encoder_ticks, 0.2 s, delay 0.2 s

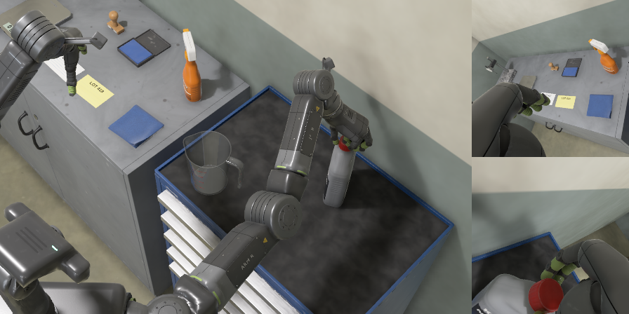R joints 83 40 -31 40 0 -110 72, 522 -620 217, -1 0 -100, -24 -97 0, 35, tips 14 20 124, 24 70 126, 7 70 125, -10 43 56, -22 42 51. L joints 115 -2 -48 55 53 -115 44, 505 -5 480, 0 0 -100, -100 0 0, 96, tips 15 12 123, 21 -106 124, 4 -106 125, -13 -107 122, -28 -104 102. Torso joints 383. Camera -430 -343 1480, 58 0 -81, 1 -100 1
2998,2501,1698,2500,2047,792,2862,35,14,20,124,24,70,126,7,70,125,-10,43,56,-22,42,51,3359,2021,1503,2674,2647,737,2551,96,15,12,123,21,-106,124,4,-106,125,-13,-107,122,-28,-104,102,383

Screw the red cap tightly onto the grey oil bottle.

2995,2504,1700,2508,2050,790,2861,53,15,12,124,24,80,126,7,80,125,-10,42,60,-22,41,53,3358,2024,1505,2679,2648,735,2553,96,15,12,123,21,-106,124,4,-106,125,-13,-107,122,-28,-104,102,383
